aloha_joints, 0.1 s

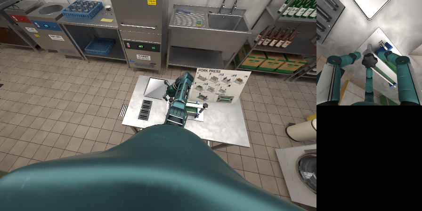R joints 10 38 60 39 -111 76, 557 -13 144, 0 1 -100, 25 -97 -1, 49, tips 0 -33 153, 29 17 153, -28 16 153. Torso joints 838. Base. Camera 95 11 865, 47 8 -88, 17 -99 0
[0.167, 0.661, 1.042, 0.688, -1.944, 1.326, 0.33, 0.000, -0.033, 0.153, 0.029, 0.017, 0.153, -0.028, 0.016, 0.153, 0.838, 0.000, 0.000, 0.000]

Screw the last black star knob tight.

[0.166, 0.663, 1.038, 0.687, -1.940, 1.331, 0.33, 0.000, -0.032, 0.153, 0.029, 0.017, 0.153, -0.028, 0.016, 0.153, 0.838, 0.000, 0.000, 0.000]
